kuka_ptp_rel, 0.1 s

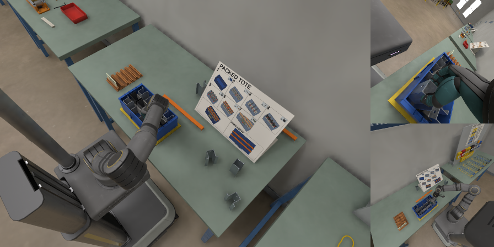R joints -90 -46 -78 135 -22 51 -66, 318 70 143, 3 -14 -99, -5 99 -14, 29, tips 13 18 105, 18 59 105, 4 60 105. Torso joints 585. Base. Camera 61 -450 1031, 36 39 -85, 74 -67 0

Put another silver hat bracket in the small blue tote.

PTP_REL {A1 -0.24, A2 0.03, A3 -0.51, A4 0.14, A5 -0.16, A6 -0.38, A7 -0.14}
GRIP(14.6)
